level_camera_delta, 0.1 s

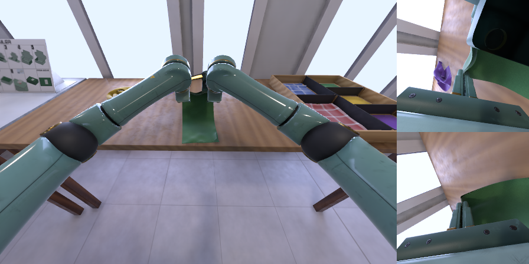R 55 254 537, -3 61 79, -5 79 -61, 3. L -53 255 537, 3 62 79, 4 78 -62, 2. Base. Head 0 42. Camera 384, 0 67 74, 100 0 0

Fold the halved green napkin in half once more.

R500504499499500500502 L501504500499500500498 E501500
